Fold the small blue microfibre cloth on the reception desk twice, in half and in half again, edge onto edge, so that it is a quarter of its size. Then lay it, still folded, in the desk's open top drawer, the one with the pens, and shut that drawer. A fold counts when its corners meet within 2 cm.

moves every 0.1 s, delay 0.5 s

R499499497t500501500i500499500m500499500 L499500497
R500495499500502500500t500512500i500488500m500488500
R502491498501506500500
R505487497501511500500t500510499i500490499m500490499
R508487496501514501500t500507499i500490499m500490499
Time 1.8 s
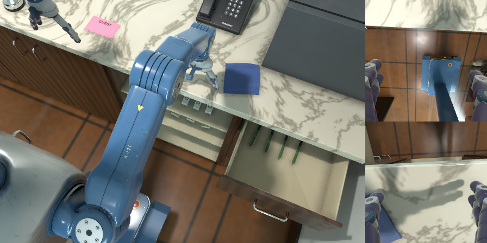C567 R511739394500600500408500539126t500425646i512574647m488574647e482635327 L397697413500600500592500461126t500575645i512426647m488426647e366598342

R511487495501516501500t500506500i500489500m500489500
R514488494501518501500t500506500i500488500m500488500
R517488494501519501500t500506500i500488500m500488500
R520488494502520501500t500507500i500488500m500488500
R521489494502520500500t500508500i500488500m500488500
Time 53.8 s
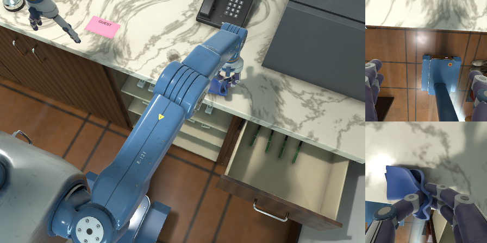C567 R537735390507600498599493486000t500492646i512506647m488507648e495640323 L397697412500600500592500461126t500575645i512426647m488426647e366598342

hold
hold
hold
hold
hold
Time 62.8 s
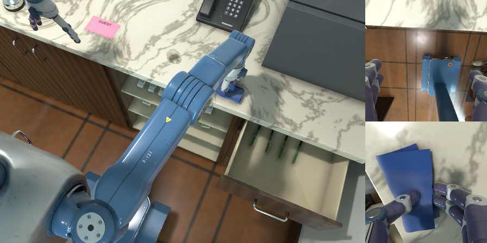C567 R541744392502600501558498581020t500481645i512518647m488518647e498651324 L396697412500600500592500461126t500575645i512426647m488426647e366598342

Rt500505500i500495500m500494500
Rt500505500i500494500m500494500
R491511485t500501499i500494499m500493499
Rt500500499i500494499m500492498
Ri500493499m500492498
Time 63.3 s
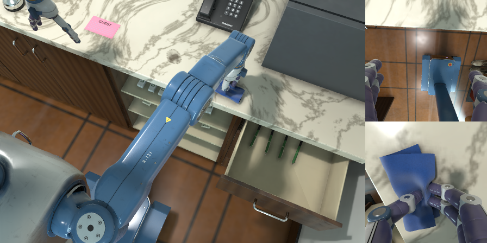C567 R541744392502600501558498581007t500487646i512511647m488511647e498651324 L396697412500600500592500461126t500575645i512426647m488426647e366598342

Ri500499499m500497498
Rt500514494i500490495m500488494
Rt500526486i500481489m500479488
Rt500534478i500475484m500472483
R490509484t500532479i500475485m500474484
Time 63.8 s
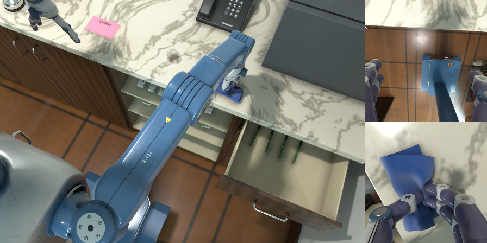C567 R541744392502600502558497581002t500487646i512505647m488506648e498652324 L396697412500600500592500461126t500575645i512426647m488426647e366598342

R490502483498500501500t500531480
R490493483499500501500i500476486
R490486481500499500500
R489483479500498500500
R487484477500496500500
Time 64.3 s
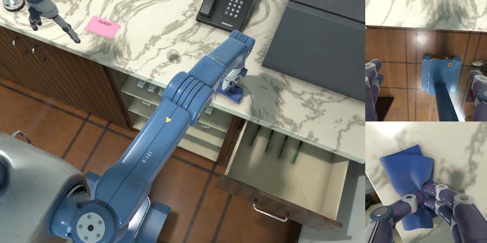C567 R541744392502600502558497581000t500490644i512504646m488503646e498652324 L396697412500600500592500461126t500575645i512426647m488426647e366598342

R486488474499495500500
R486493475499495500500
R488495479499495500500
R494496487
R498498493
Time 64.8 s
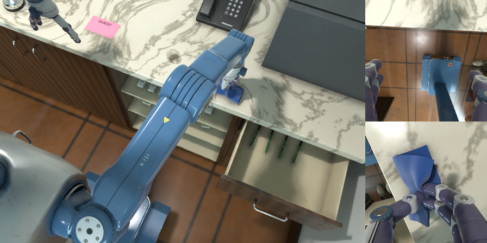C567 R539737389504600505556494582000t500490644i512504646m488502646e498640321 L396697412500600500592500461126t500575645i512426647m488426647e366598342

hold
hold
R500499498500500500500
R499498497
R501499500498500501500
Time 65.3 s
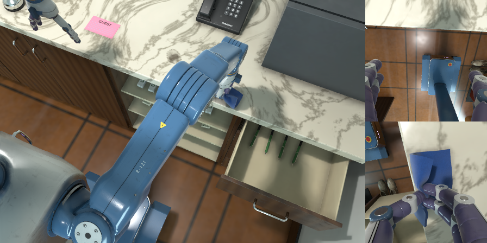C567 R534734380503600504550495587000t500490644i512504646m488502646e497628314 L396697412500600500592500461126t500575645i512426647m488426647e366598342

R504502506494502503500
R503507508492502504500
R499513506492502504500
R497515501494501504500
R497515497495501503500
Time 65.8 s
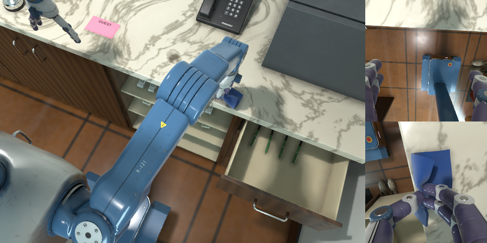C567 R534734380503600504549495587000t500490644i512504646m488502646e497629315 L397697412500600500592500461126t500575645i512426647m488426647e366598342

R495512492496500503500
R493509489
hold
hold
hold
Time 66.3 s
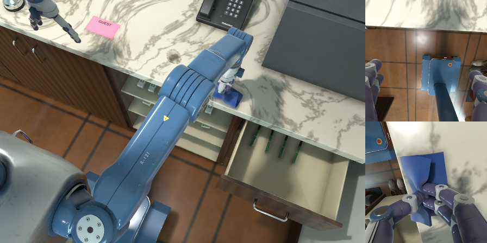C567 R535739385496600493551508585000t500490644i512503646m488502646e497643322 L397697413500600500592500461126t500575645i512426647m488426647e366598342

R492507485
hold
hold
hold
R492509486496504502500
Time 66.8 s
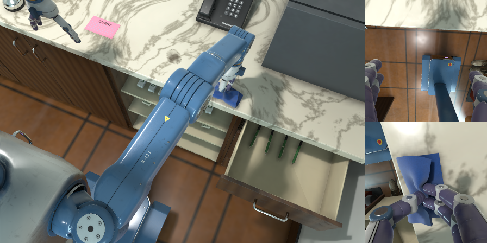C567 R536740387495600492551509585000t500490644i512503646m488502646e497648324 L397697413500600500592500461126t500575645i512426647m488426647e366598342

R493510487496508502500
R492510486496506502500
hold
hold
hold
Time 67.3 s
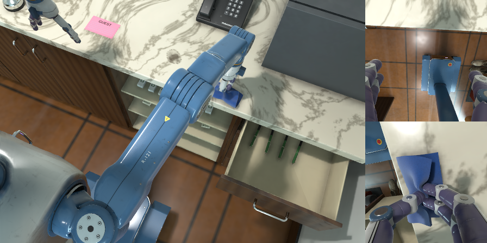C567 R536740387496600492552509585000t500490644i512503646m488502646e498648324 L397697413500600500592500461126t500575645i512426647m488426647e366598342

hold
hold
R489510482t500527483i500480488m500479487
Rt500513493i500494495m500495495
R489510482t500495500i500511500m500512500
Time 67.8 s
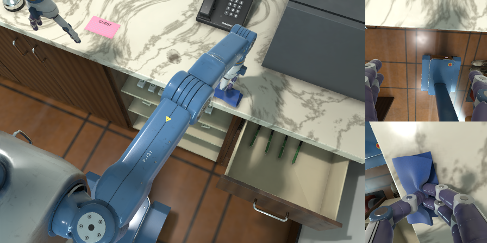C567 R537740389495600492557509581000t500490644i512503646m488502646e498652325 L397697413500600500592500461126t500575645i512426647m488426647e366598342

R490509483t500488501i500517501m500518500
R490509483496500503500t500485502i500517501m500519501
R489508483t500490502i500511501m500512501
R488501482t500497501i500504501m500504501
R488494482496500502500
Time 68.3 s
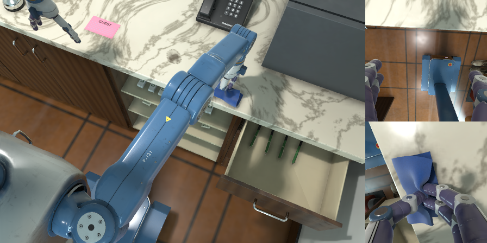C567 R538740389495600492557509581000t500490644i512504645m488503646e498652325 L397697413500600500592500461126t500575645i512426647m488426647e366598342

R490490480496503502500i500499500m500499500
R491493478496506502500
R492497477496512502500
R491504477496516503500
R491507478496519503500
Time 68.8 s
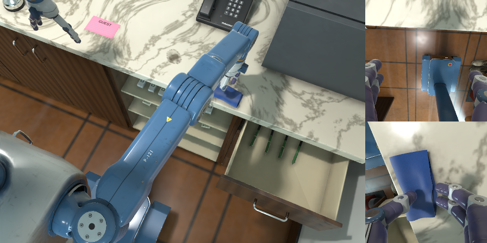C567 R538739390494599492557510581028t500477646i512522646m488522647e498654325 L397697413500600500592500461126t500575645i512426647m488426647e366598342

R491508478496519503500
R490509477496519503500
R490509476496519503500
R491508476496519503500
R492508476496519503500
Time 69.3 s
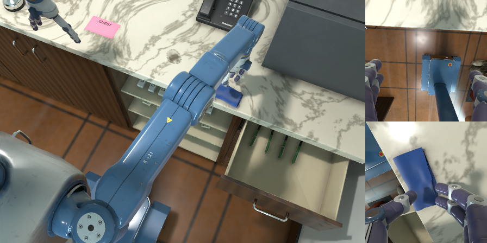C567 R540732389493599492569510572027t500478646i512521647m488521647e499651324 L396697412500600500592500461126t500575645i512426647m488426647e366598342

R492508478496519503500
R492508479497519502500
R493507479497519502500
R494506480497520503500
R494505481497520503500
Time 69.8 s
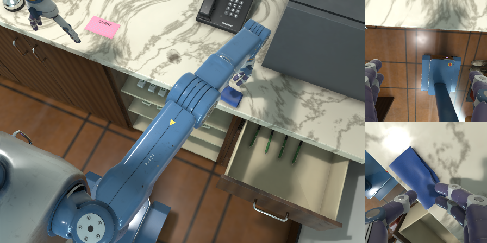C567 R541731386489599495590512541027t500478646i512521647m488521647e501649322 L396697412500600500592500461126t500575645i512426647m488426647e366598342

R494505482497519502500
R495504483497519502500
R496503484498519502500
R497502485498519502500
R498502486498519502500
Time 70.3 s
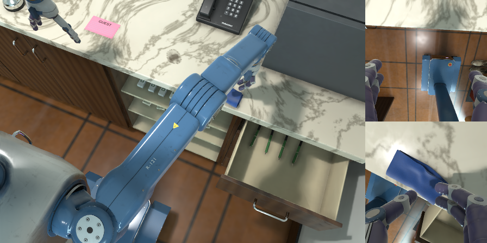C567 R543731384486599499599514508026t500478646i512521647m488521647e503645318 L396697412500600500592500461126t500575645i512426647m488426647e366598342

R499501487499519501500
R499500488499517501500
R499500490499514501500
R499499491499510501500
R498500492499506500500
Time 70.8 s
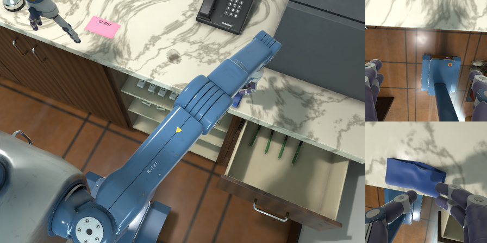C567 R545730381485599504595515474026t500478646i512521647m488521647e506640314 L396697412500600500592500461126t500575645i512426647m488426647e366598342

hold
hold
hold
hold
hold
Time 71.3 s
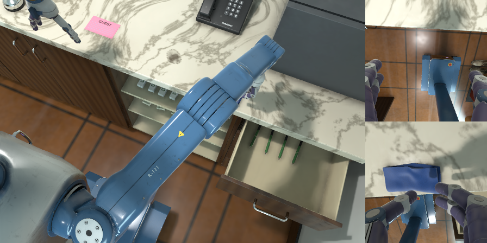C567 R546729379485599507586517452026t500478646i512521647m488521647e507638311 L397697412500600500592500461126t500575645i512426647m488426647e366598342

R498500495
hold
hold
hold
R499509493t500499500i500501500m500501500
